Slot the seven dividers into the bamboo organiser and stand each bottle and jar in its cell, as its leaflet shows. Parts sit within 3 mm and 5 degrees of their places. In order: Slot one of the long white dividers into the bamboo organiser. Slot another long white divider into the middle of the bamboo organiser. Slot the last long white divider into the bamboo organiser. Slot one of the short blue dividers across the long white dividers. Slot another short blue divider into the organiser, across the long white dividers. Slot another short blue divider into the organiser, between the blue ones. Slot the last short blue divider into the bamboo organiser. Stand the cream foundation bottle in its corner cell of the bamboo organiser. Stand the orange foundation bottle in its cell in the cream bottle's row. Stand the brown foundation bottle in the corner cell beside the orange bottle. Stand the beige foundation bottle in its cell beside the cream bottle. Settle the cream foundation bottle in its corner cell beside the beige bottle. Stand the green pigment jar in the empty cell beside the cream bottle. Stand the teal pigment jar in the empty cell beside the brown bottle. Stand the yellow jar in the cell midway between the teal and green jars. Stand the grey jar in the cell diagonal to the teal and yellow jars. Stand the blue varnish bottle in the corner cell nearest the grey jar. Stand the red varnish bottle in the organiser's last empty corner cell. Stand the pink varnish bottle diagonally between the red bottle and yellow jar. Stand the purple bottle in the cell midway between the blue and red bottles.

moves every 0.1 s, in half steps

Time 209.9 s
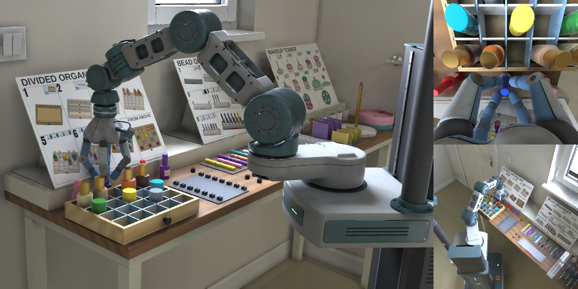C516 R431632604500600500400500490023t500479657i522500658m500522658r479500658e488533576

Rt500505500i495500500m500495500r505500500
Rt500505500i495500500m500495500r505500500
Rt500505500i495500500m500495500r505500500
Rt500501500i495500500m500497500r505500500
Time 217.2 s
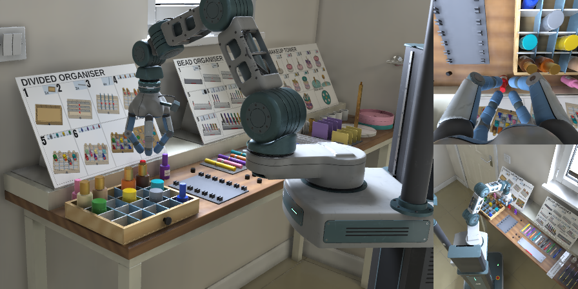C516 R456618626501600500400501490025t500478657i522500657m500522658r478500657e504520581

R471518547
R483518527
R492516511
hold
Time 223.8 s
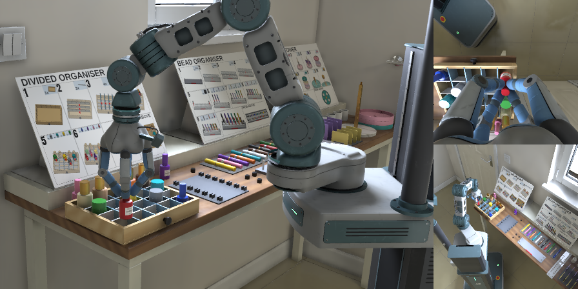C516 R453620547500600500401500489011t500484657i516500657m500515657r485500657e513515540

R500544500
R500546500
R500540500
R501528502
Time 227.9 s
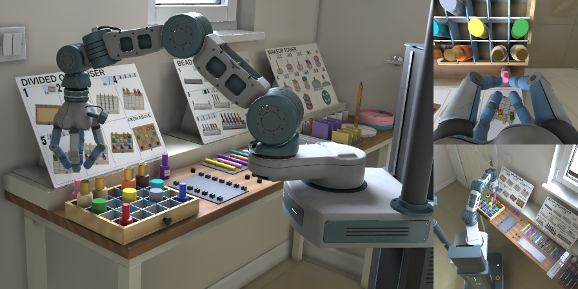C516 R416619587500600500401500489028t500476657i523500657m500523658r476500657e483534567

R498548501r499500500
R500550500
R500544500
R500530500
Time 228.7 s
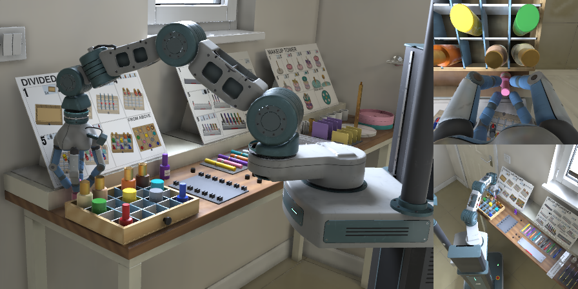C516 R416632587500600500401500489030t500476657i524500657m500524658r475500657e480539568

hold
Rt500504500i496500500m500495500r505500500
hold
Rt500504500i496500500m500495500
Rt500504500i496500500m500495500r505500500
Rt500504500i496500500m500495500r505500500
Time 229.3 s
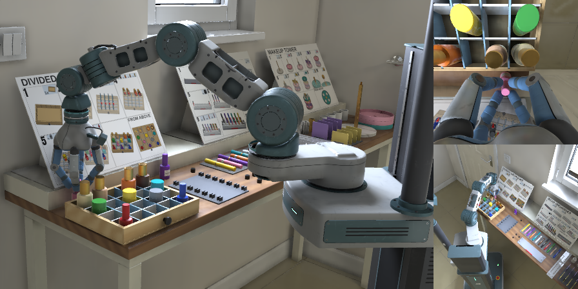C516 R416632587500600500401500489020t500480657i520500657m500519658r480500657e480539568

Rt500504500i496500500m500495500
Rt500504500i496500500m500495500r505500500
Rt500499500i498500500m500499500r502500500
Rt500504498i494500497m500493496r507500497
Rt500509495i487500493m500486492r513500493
Rt500513494i482500490m500481489r518500490
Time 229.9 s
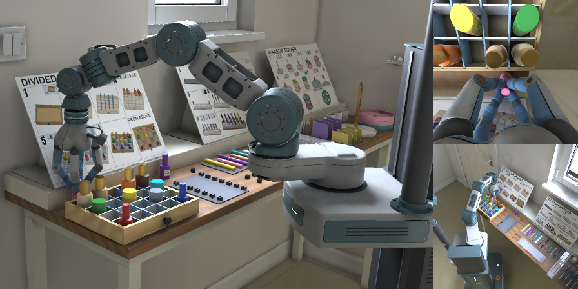C516 R416632587500600500401500489013t500483657i516500657m500515657r485500657e480539568

Rt500511494r517500490
R500492500
R500480500
R500456500
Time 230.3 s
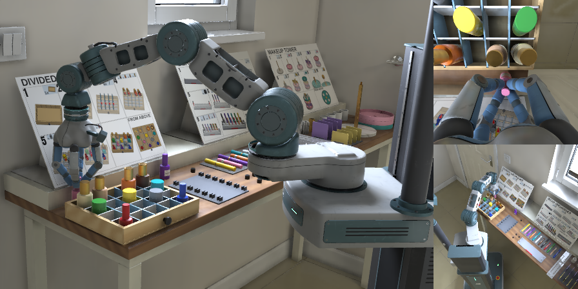C516 R416629587500600500401500489011t500484657i516500657m500514657r486500657e481538568

R500428500
R500408500
R502398499
R505404497
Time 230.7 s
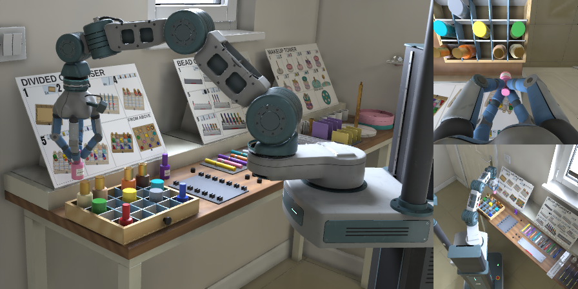C516 R416609587499600500401499490011t500484656i516500657m500514657r486500657e485532567

R513422491
R533450478
R560476459e552460457
R579492445
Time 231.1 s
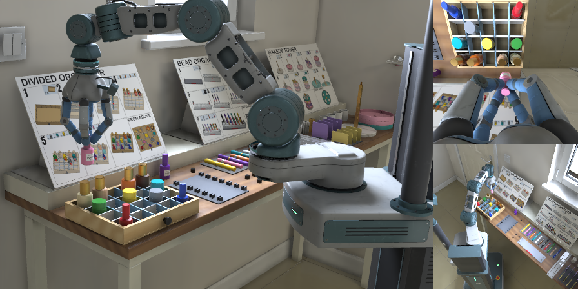C516 R426600581499600500401499490011t500484656i516500657m500514657r486500657e493525563

R588498435
R592504438
R590510439
R577520445
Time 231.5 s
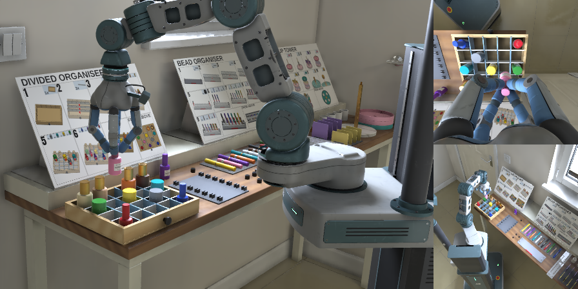C516 R445602568499600500401499489011t500484656i516500657m500514657r486500657e510515551

R558530460
R537534476
R519528488
R506518494
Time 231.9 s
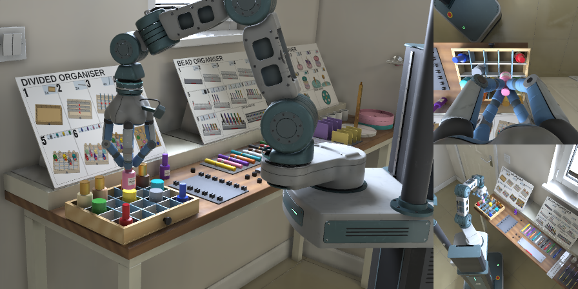C516 R452608563500600500401500489011t500484656i516500657m500514657r486500657e516513547

R500508500
hold
hold
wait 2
R500510500
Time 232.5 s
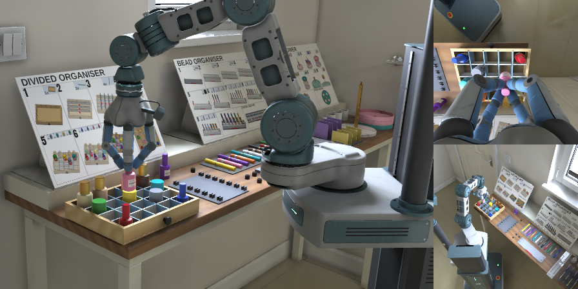C516 R452609563500600500401500489011t500484656i516500657m500514657r486500657e515513547

R500524500
R500542500
R498556501
R498560501
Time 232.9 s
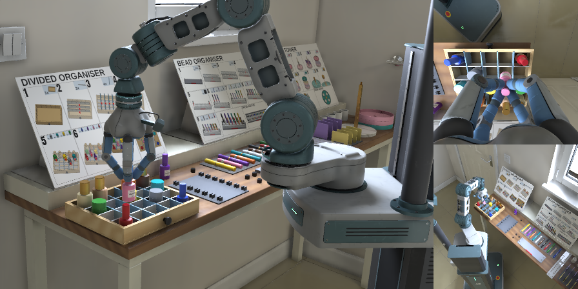C516 R452617563500600500401500489011t500484656i516500657m500514657r486500657e512515548

R500556500
R500548500
R500542500
R500530500
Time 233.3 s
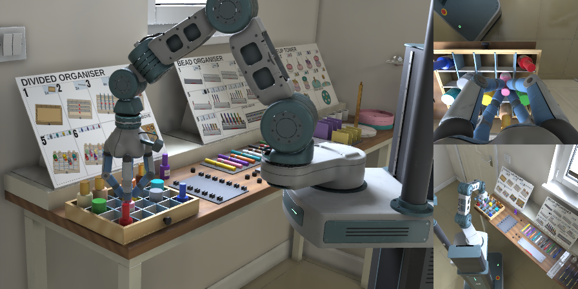C516 R451628563500600500401500489011t500484656i516500657m500514657r486500657e506518549

R500520500
R500508500
Rt500510495i483499490m501483491r516499491
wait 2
Rt500505498i491499496m500491496r508499496
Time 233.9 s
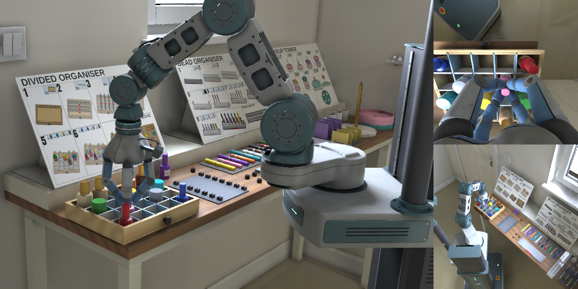C516 R451630563500600500401500490012t500484657i516500657m500515657r485500657e505519550

Rt500500499i500500501m500500499r501500500
Rt500498500i502500500m500502500r498500500
Rt500496500i504500500m500504500r496500500
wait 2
Rm500503500r497500500
Rt500499500i501500500m500503500r497500500
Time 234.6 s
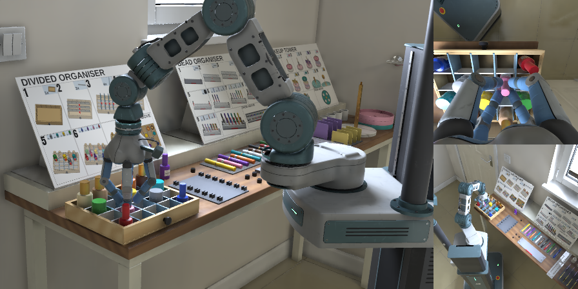C516 R451631563500600500401500489021t500479657i520500657m500520657r480500657e505519550

R500494500i501500500m500503500
R500482500
R502462504i501500500
R502442508
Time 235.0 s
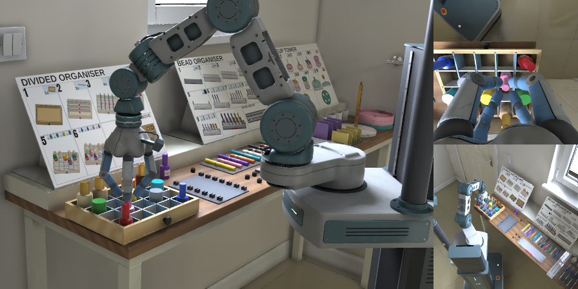C516 R452625564500600500401500490024t500479657i521500657m500522657r479500657e507517549

R505442527
R509460552
R514480578
R519492596
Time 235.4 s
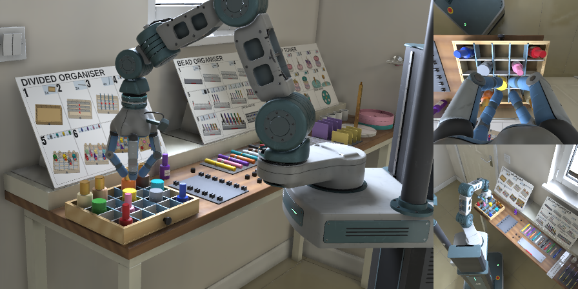C516 R454617576500600500401500489024t500479657i522500657m500522657r479500657e511515553

R522498606e495506546
R521500609
R522500606
R521500609
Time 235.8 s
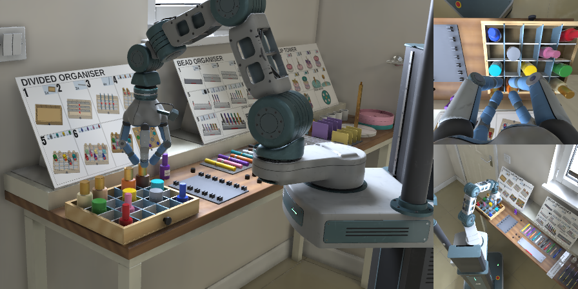C516 R458617599500600500401500489024t500479657i522500657m500522657r479500657e510516563

R521500609
R520502607
R520500607
R523500608
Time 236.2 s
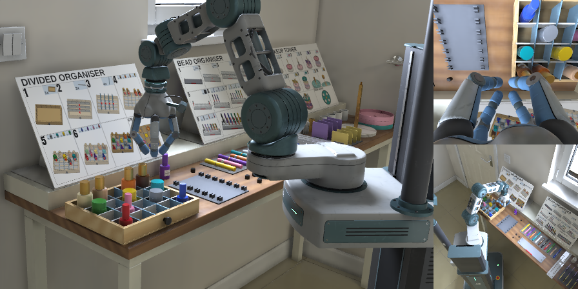C516 R462617622500600499401500489024t500479657i522500657m500522657r479500657e508518577

R522502606
R520506602
R518510590
R514514574
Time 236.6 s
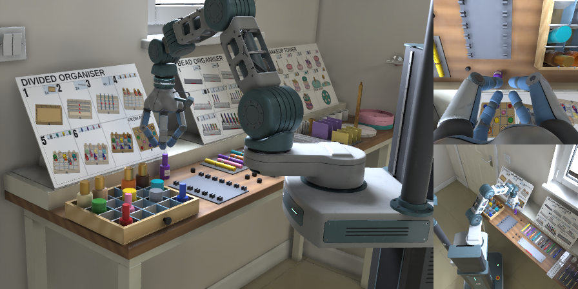C516 R466619643500600499401500489024t500479657i522500657m500522657r479500657e507521592

R508516550
R505518527
R503514510
hold
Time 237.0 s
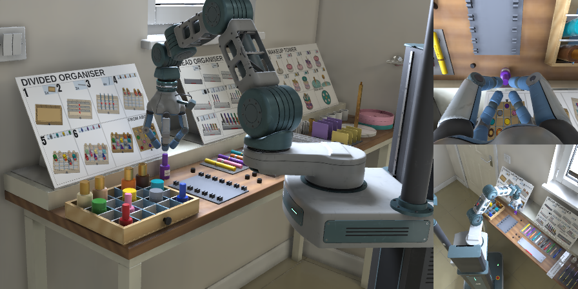C516 R466622648500600500401500489024t500479657i522500657m500522657r479500657e506524598

hold
R500500500
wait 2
R500510500t500497500i503500500m500503500r497500500
R500522500
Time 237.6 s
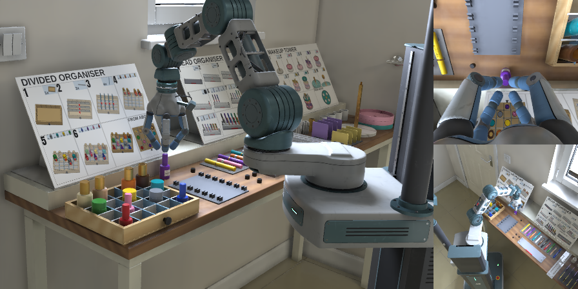C516 R466623649500600500401500489027t500477657i523500657m500523657r477500657e506524598

R500534500
R500540500m500501500
R501536497
R502522499
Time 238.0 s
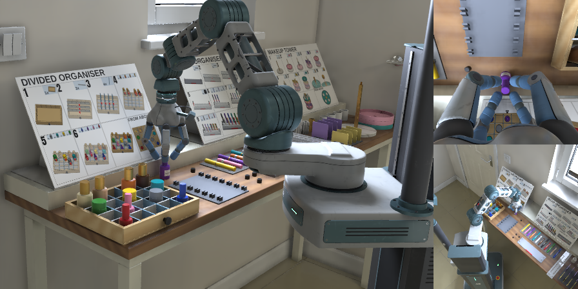C516 R466631648500600500401500489030t500476657i524500657m500525657r476500657e504527600

R500510500
hold
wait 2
Rt500503500i496500500m500495500r504500500
hold
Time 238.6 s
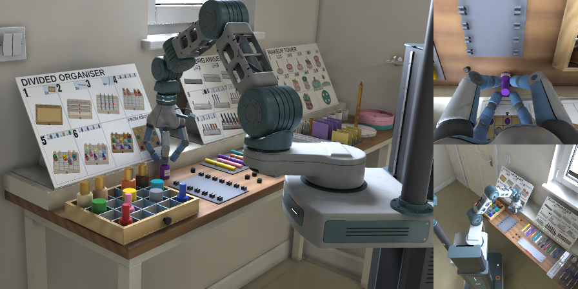C516 R466632648500600500401500490029t500476657i524500657m500524657r476500657e504527601

Rt500503501i496500500m500495500r504500500
Rt500504501i496500500m500495500r504500500
Rt500504500i496500500m500495500r504500500
Rt500505500i496500500m500495500r504500500
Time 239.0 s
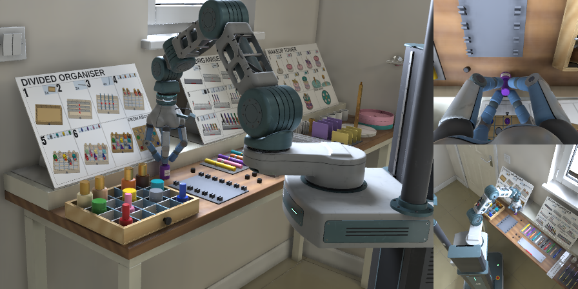C516 R466632648500600500401500489018t500481658i519500657m500518657r481500657e504527600

Rt500505500i496500500m500495500r505500500
Rt500501500i495500500m500499500r505500500
Rt500501499i499500500m500498499r501500500
Rt500506497i493500497m500491496r506500497
Rt500511495i487500492m500485492r513500492
Rt500513493i482500489m500480489r518500489
R500498500r517500490
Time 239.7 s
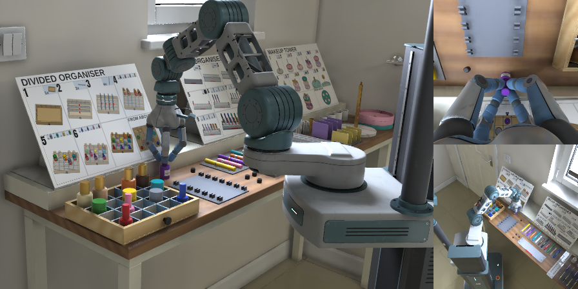C516 R466632648500600500401500489012t500484657i516500657m500515657r485500657e504527601

R500486500t500512494
R500470500i483500491m500482490r516500491
R500442500
R501418497e516478471
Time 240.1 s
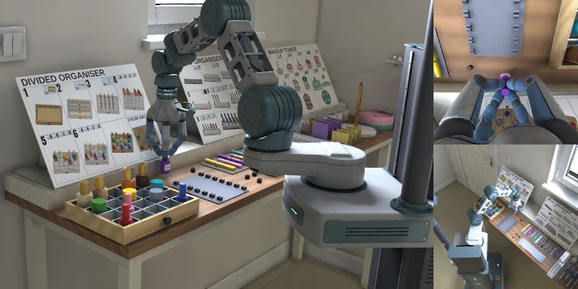C516 R466625648500600500401500489011t500484657i516500657m500515657r485500657e505525598

R500406482
R500406462
R498428433
R500456410
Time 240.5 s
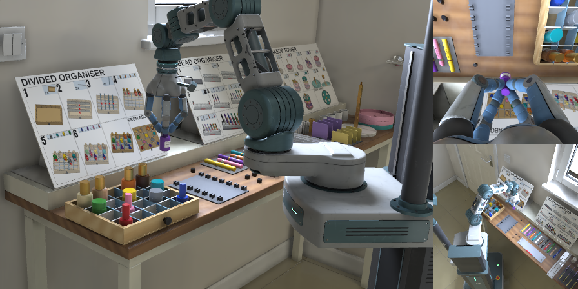C516 R467607641499600500401499490011t500484657i516500657m500515657r485500657e510518588

R499480392499500498500
R500492389
R499498387
R499500387
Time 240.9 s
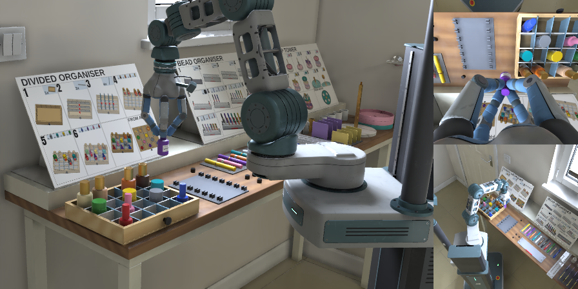C516 R467604617500600500401500490011t500484657i516500657m500515657r485500657e516513571

R499500387
R499500387
R499500387
R500500389
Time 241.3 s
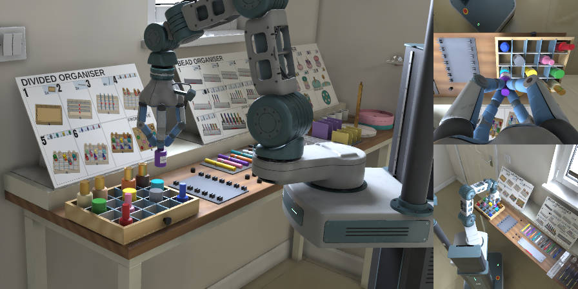C516 R467604593500600500401500490011t500484657i516500657m500515657r485500657e522510556

R499502392
R499506396
R499510412
R500514432
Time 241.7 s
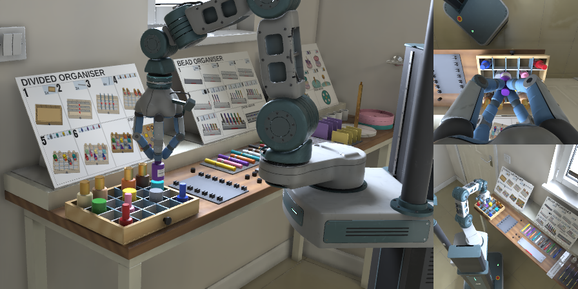C516 R468605572500600500401500490011t500484657i516500657m500515657r485500657e528509546

R501516459
R500516479
R499510494
R499504498
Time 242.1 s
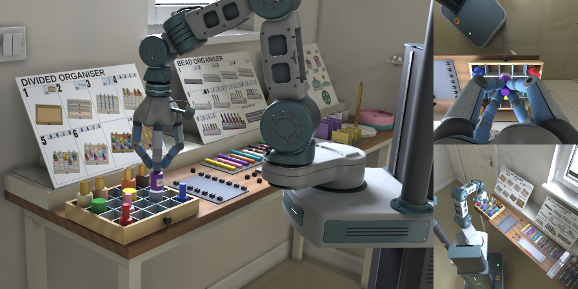C516 R468608566500600500401500490011t500484657i516500657m500515657r485500657e528509544

hold
hold
hold
R500510500
R500524500
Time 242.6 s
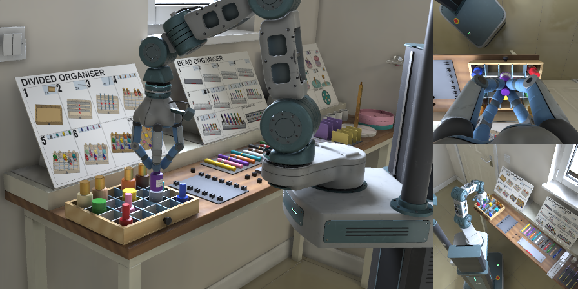C516 R468609566500600500401500490011t500484657i516500657m500515657r485500657e527509544

R500542500
R498556501
R497560499
R499556498e469516505
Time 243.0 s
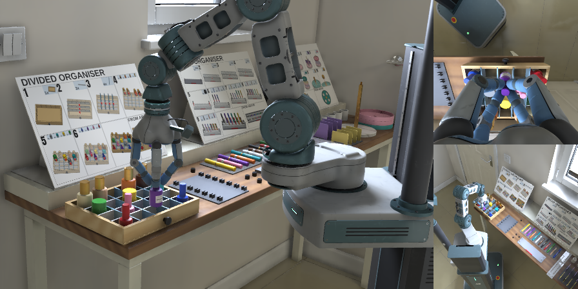C516 R468620565501600500401500490011t500484657i516500657m500515657r485500657e521511547

R502550499
R502544499
R499532503
R499518503
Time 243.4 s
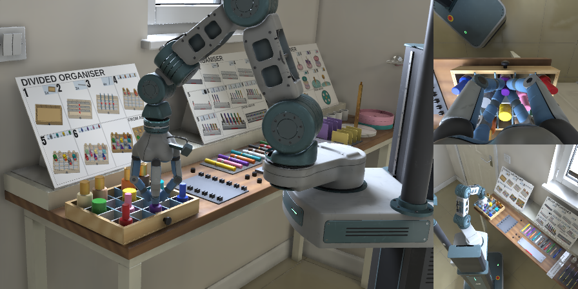C516 R468630566500600500401500490011t500484657i516500657m500515657r485500657e516514548

R502508499
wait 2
Rt500506498i491500496m500490495r508500496
Rt500501500i499500500m500501500r499500500
Rt500498500i502500500m500502500r498500500
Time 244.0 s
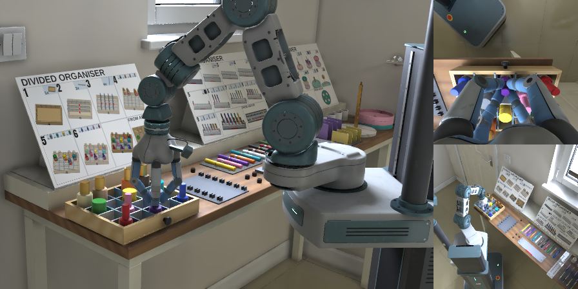C516 R468630566500600500401500490013t500483658i516500657m500516658r484500657e516514548

Rt500496500i504500500m500504500r496500500
Rt500496500i504500500m500504500r496500500
Rt500497500
Ri502500500m500504500
Rt500499500r498500500
